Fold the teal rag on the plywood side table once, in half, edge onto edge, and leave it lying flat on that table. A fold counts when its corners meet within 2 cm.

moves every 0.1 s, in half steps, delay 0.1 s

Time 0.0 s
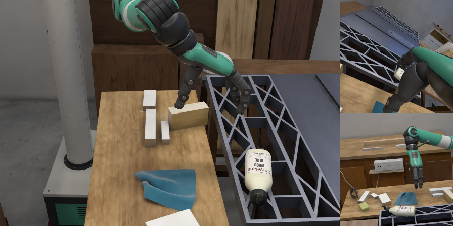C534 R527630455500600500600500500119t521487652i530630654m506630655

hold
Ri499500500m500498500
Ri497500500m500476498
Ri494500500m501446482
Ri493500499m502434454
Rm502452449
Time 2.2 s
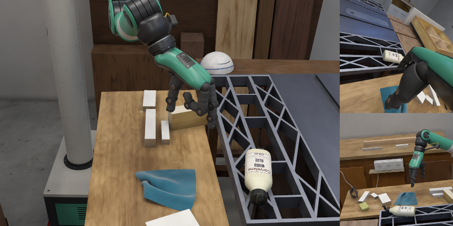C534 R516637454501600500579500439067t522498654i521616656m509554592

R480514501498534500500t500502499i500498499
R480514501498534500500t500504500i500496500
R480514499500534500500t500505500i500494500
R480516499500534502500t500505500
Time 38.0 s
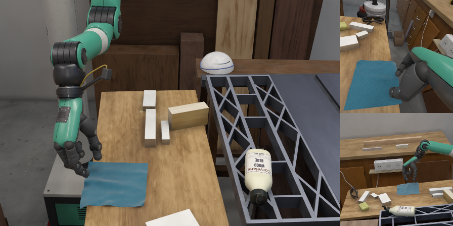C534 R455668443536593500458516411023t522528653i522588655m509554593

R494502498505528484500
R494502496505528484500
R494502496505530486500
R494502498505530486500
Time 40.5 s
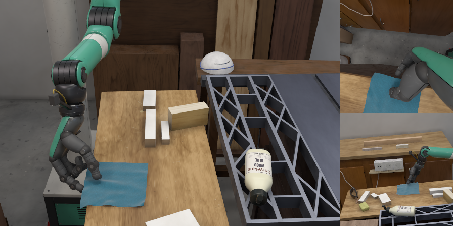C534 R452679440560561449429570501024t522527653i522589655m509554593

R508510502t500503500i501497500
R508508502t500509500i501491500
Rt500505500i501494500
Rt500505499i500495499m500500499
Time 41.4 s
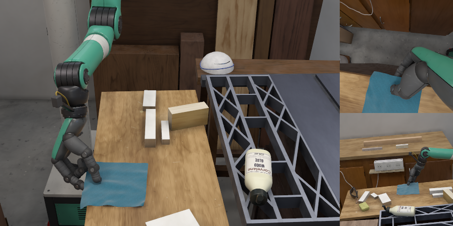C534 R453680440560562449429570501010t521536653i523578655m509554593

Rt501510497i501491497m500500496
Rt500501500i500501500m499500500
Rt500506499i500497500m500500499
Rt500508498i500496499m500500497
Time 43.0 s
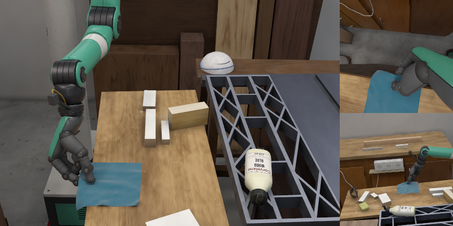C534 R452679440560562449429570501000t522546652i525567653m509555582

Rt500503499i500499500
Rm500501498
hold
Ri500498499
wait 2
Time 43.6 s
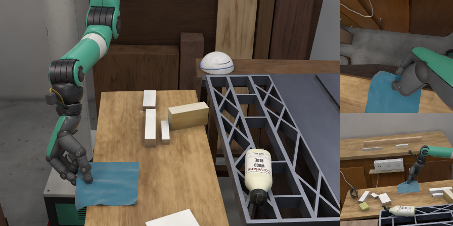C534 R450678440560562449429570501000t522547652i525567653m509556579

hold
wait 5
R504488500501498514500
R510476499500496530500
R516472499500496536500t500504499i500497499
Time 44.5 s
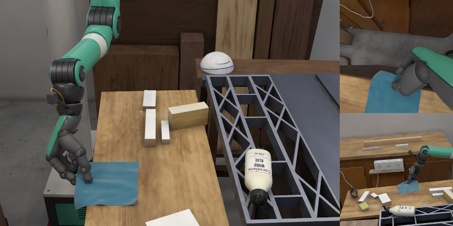C534 R450677440558564450426567501000t522547652i525568653m509556579

R518474499500498536500t500505499i501495499
R520476501498498536500t500507498i501494498
R524480501498498536500t501508497i502492497
R526488500500500536500t501511497i502490497
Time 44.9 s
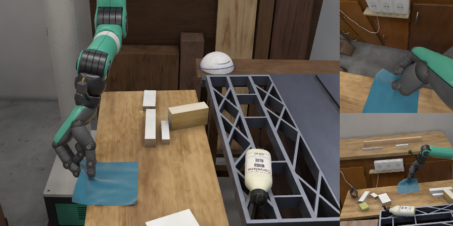C534 R453672440540577451411545498000t522548652i525567654m509556579

R526490500500500536500t501512496i502489496
R530492502500500536500
R534494502498500536500t501510497i501490497
R540500500498500536500t501512496i501489496
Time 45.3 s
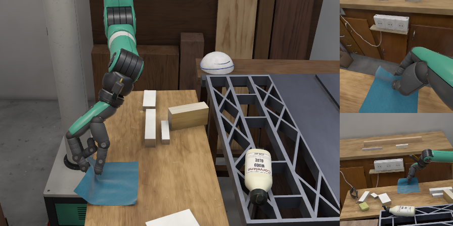C534 R458670440517585451402518498000t522548652i526567654m509556579

R544504499500502536500t501510497i501490497
R548508501500502536500t501509497i501492497
R550506501498500536500t501504499i501497499
R552508503498500536500t501506499i501496499
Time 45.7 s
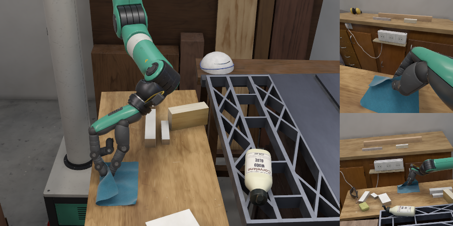C534 R465670440495587450400494498000t521548652i525567654m509556579

R552508503500500534500t501505499
R546508501500498526500
R536508500499500516500
R518506501500500508500t500506498
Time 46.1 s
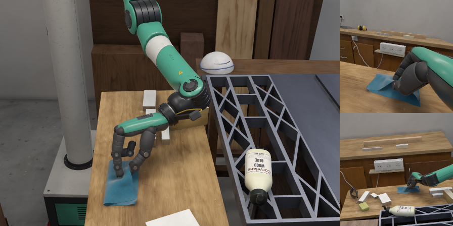C534 R477672441471581449406466498000t521548653i525567654m509556579

R506502500
hold
R500500500
hold
hold
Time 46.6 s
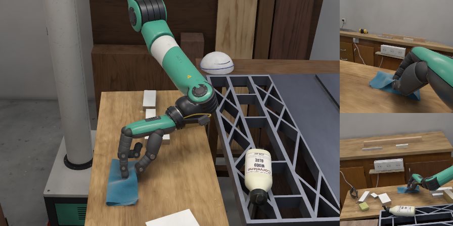C534 R479673441468580449407462498000t521548653i525567654m509556579

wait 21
R502496498t501505499m500500501
R502494494t501501500i500499500m500499505
R502494496t500493500i498508500m500498510
R504494500t500496501i499505501m500500508
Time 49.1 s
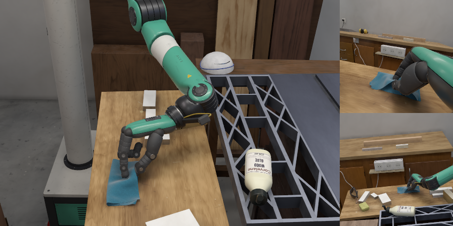C534 R479672440469580449407462498000t521548653i525568654m509556580

R510492499t500490501i498510501m500500508
R514488499t500496500i499504500m500500503
R514478501t500492500i499507500m500500504
R514466503t500490500i499511500
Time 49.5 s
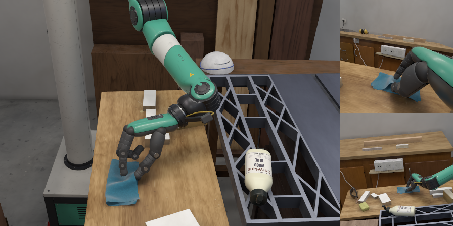C534 R481670440469580449407462498005t521540653i524576655m509555591

R508452507i499510500
R499440516
R488436535
R479434551
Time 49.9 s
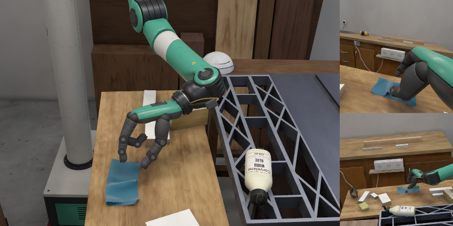C534 R483660442469580449407463498020t521530653i523586655m509555593

R472436562
R470438564
R472438566
R474442562
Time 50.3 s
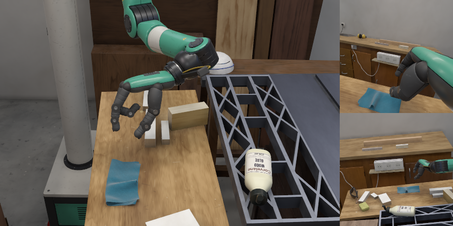C534 R479647453470581449407463497021t521530653i523587655m509555593

R482464537
hold
R500500500500502502500
hold
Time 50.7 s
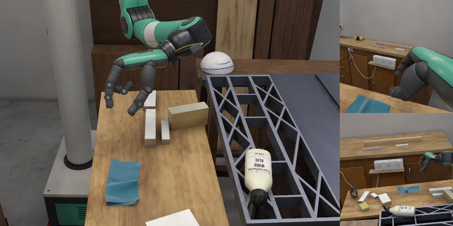C534 R474637463469580449407463497021t521530653i523587655m509555593

R500502498500498502500
R500508492506488502500
R501516486512476501500
R503520480514470503500
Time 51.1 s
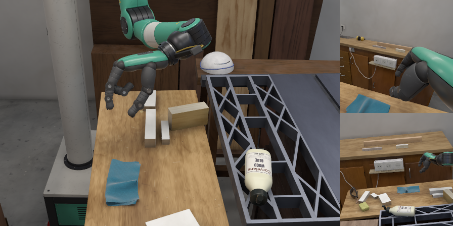C534 R474638462470581450408462493021t521530653i523587655m509555593

R503520478514470503500
R503518478512470503500
R501518480512468503500
R501520480514468503500
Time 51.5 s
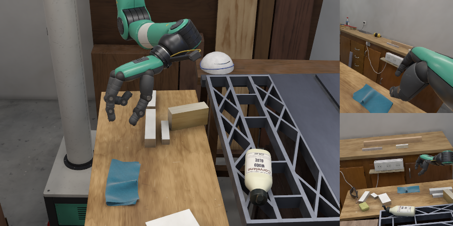C534 R475643458479586453413462469021t521530653i523587655m509555593

R503520480514470501500
R503520480514470501500
R503520480512468503500
R503520480512470503500
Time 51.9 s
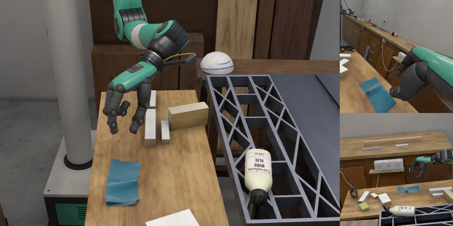C534 R476648453487591460424465445021t521530653i523587655m509555593

R503520480514470501500
R503520480514468501500
R505520480514468501500
R505518478514470501500
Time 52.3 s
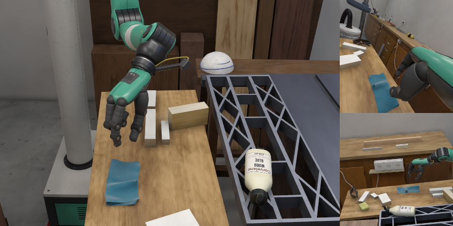C534 R477653449494594468440471425021t521530653i523587655m509555593

R503518478512470501500
R503520478512470503500
R505520478514470503500
R505520478514470501500
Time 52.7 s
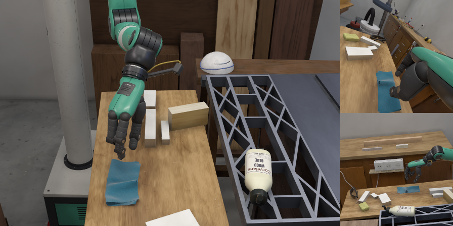C534 R478657445498597477460478411021t521530653i523587655m509555593

R503520478514470501500
R503520478514470501500
R505520480514470501500
R505520480514470501500
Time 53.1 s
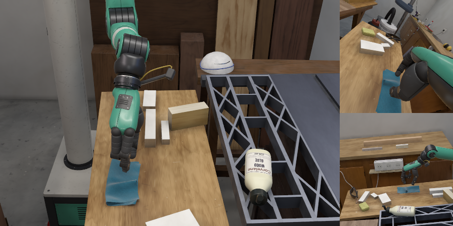C534 R479661440500599487479487403021t521530653i523587655m509555593

R505520480512472501500
R501512488508482502500
R500502496
hold
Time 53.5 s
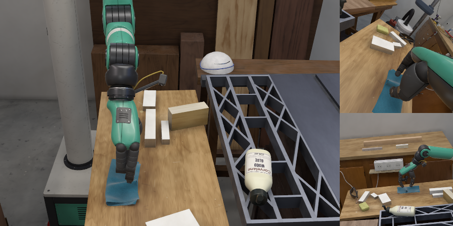C534 R480666436499600498502498400021t521530653i523587655m509555593

hold
R500520500
R500538500
R500540500
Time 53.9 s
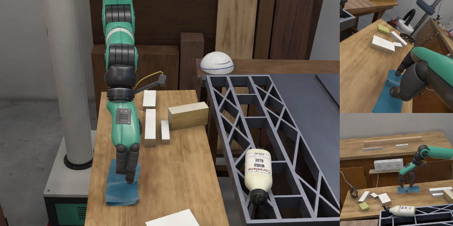C534 R480668436500600498502498400021t521530653i523587655m509555593

R500532500
R500520500
R500508500t500498500i499501500
R500506500t500495500i499504500
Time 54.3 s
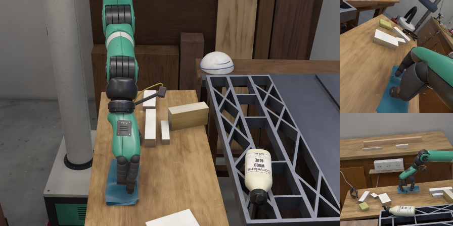C534 R480675436500600498502498400021t521529653i523587655m509555593

R500506498t501497500i500502500
R500504496t501491500i499506500
R500504498t501495500i500501500
R500504498t501490500i499506500
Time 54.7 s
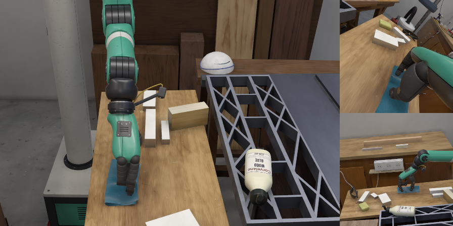C534 R480675435500600498502498400026t521526653i522590655m509555593

R500504498t501488500i500507500
Rt501487500
R500502502
R500482502
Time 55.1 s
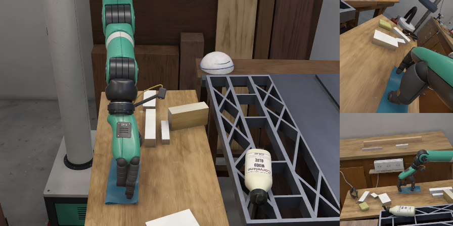C534 R480675435500600498502498400041t522515653i522598655m509555593

R500462502
R500468500t500504500
Rt499506500
Rt499506500
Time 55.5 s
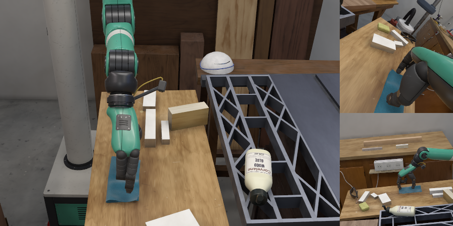C534 R480669435500600497502497400046t522511653i522599655m509555593

hold
R498496502
R491472517
R484448531
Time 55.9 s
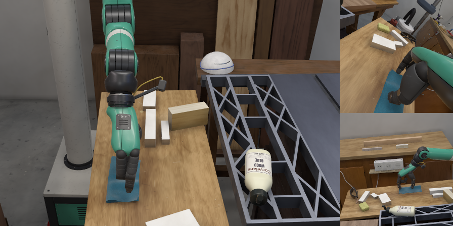C534 R480669435500600498502498400040t521516653i522599655m509555593

R477442542
R471446550
R467448552
R467450554
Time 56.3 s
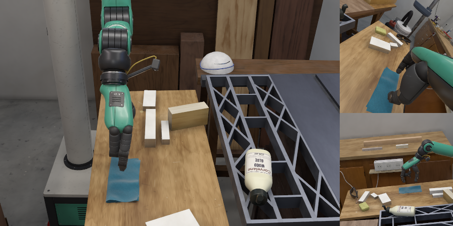C534 R475657444500600497502497400040t521516653i522599655m509555593

R467450556
R469450554
R482470533
R495490512
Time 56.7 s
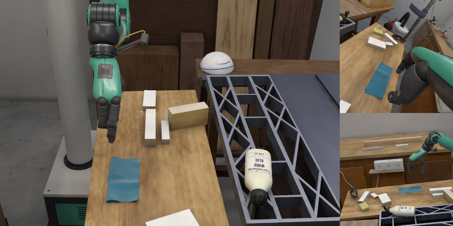C534 R468646456500600496502496400040t521516653i522599655m509555593

hold
hold
hold
hold
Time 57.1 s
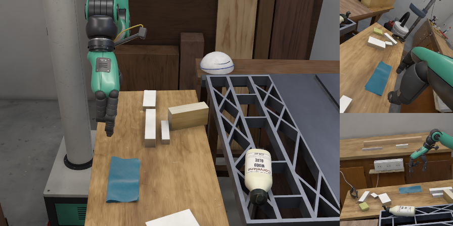C534 R468645457500600497502497400040t521516653i522599655m509555593

R500500500
hold
hold
hold
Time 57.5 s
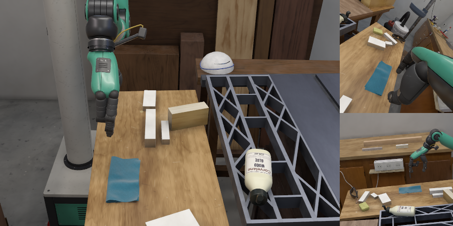C534 R468645457500600498502498400040t521516653i522599655m509555593

hold
hold
hold
